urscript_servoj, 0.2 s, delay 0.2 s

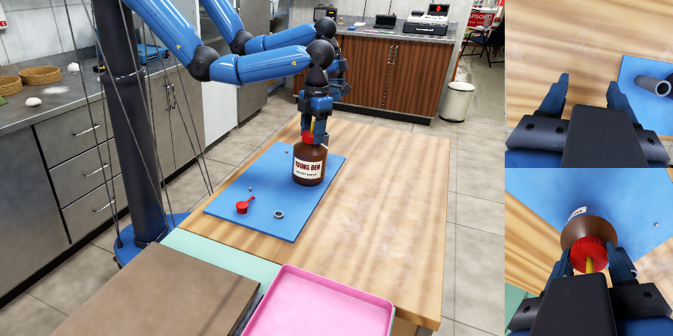R joints -3 36 69 0 -105 138, 636 -189 154, 0 0 -100, -70 71 0, 52. L joints -10 31 80 0 -91 0, 676 111 184, 34 -6 -94, -18 -98 0, 60. Torso joints 801. Base. Camera 764 -1118 578, -27 82 -50, 95 32 1
servoj([-0.0464, 0.6199, 1.2076, 0.0027, -1.8246, 2.4067]) # right
rq_move(115) # right
servoj([-0.1723, 0.5458, 1.3881, 0.0052, -1.5811, -0.0034]) # left
rq_move(91) # left
set_torso([0.801])
set_base([0.000, 0.000, 0.0000])

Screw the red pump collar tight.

servoj([-0.0459, 0.6110, 1.2017, 0.0016, -1.8069, 2.5863]) # right
rq_move(140) # right
servoj([-0.1728, 0.5497, 1.3812, 0.0048, -1.5793, -0.0030]) # left
set_base([0.000, 0.000, 0.0002])
